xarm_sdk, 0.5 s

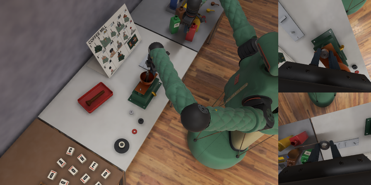R 509 -303 242, 0 0 -100, 38 93 0, 33. L 686 2 141, 0 0 -100, -40 92 0, 26. Camera 691 897 1384, 4 -51 -86, -99 -15 4
right.set_servo_cartesian([508.6, -302.9, 241.7, 179.9, -0.1, 158.0])
right.set_gripper_position(259)
left.set_servo_cartesian([686.0, 1.9, 141.3, -179.9, 0.3, -156.7])
left.set_gripper_position(202)

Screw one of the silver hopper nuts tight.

right.set_servo_cartesian([509.2, -303.3, 241.8, 180.0, -0.1, 158.0])
right.set_gripper_position(3)
left.set_servo_cartesian([688.2, 1.7, 139.7, -180.0, 0.3, -157.3])
left.set_gripper_position(279)
